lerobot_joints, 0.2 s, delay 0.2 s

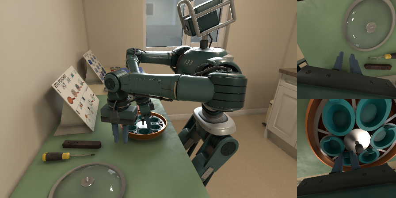R joints 97 0 -106 97 -72 71 -87, 309 85 51, -21 4 -98, -4 -100 -3, 21. L joints 119 63 -117 104 -78 86 -73, 441 329 148, 0 0 -100, 93 -36 0, 21. Torso joints 379. Base. Camera 420 859 514, -13 -91 -38, -99 14 0
{"right_j1.pos": 97.3, "right_j2.pos": 0.5, "right_j3.pos": -106.0, "right_j4.pos": 97.1, "right_j5.pos": -71.6, "right_j6.pos": 70.5, "right_j7.pos": -87.1, "right_grip.pos": 19, "left_j1.pos": 118.6, "left_j2.pos": 62.9, "left_j3.pos": -116.7, "left_j4.pos": 104.1, "left_j5.pos": -78.0, "left_j6.pos": 86.2, "left_j7.pos": -73.1, "left_grip.pos": 19, "t1.pos": 379.1, "forward.pos": 0.0, "left.pos": 0.0, "turn_left.pos": 0.0}

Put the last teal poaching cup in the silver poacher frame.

{"right_j1.pos": 105.7, "right_j2.pos": 2.1, "right_j3.pos": -105.0, "right_j4.pos": 102.6, "right_j5.pos": -71.8, "right_j6.pos": 71.3, "right_j7.pos": -76.2, "right_grip.pos": 32, "left_j1.pos": 118.4, "left_j2.pos": 62.9, "left_j3.pos": -116.7, "left_j4.pos": 104.1, "left_j5.pos": -78.1, "left_j6.pos": 86.0, "left_j7.pos": -73.1, "left_grip.pos": 19, "t1.pos": 380.0, "forward.pos": -0.2, "left.pos": 0.0, "turn_left.pos": 0.0}
